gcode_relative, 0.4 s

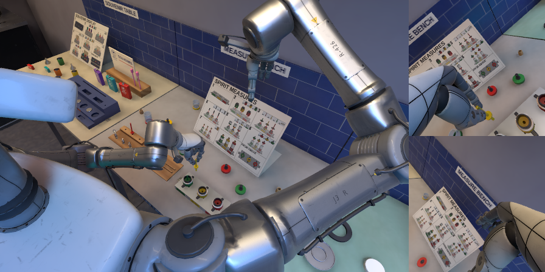R 600 -207 500, 0 0 -100, 100 0 0, 104, tips 9 -10 133, 25 112 135, 7 113 135, -11 113 131. L 512 -55 185, 4 -4 -100, -87 50 -5, 0, tips 17 -41 134, 18 -60 136, 7 -47 76, -11 -44 67. Base. Camera -2 -281 892, 65 24 -72, 36 -93 1

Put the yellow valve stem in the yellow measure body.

T1 G91 G1 X0.0 Y-0.3 Z0.0
T2 G91 G1 X-29.5 Y-31.9 Z-25.9 A-0.5 B-0.3 C0.1 S0.0
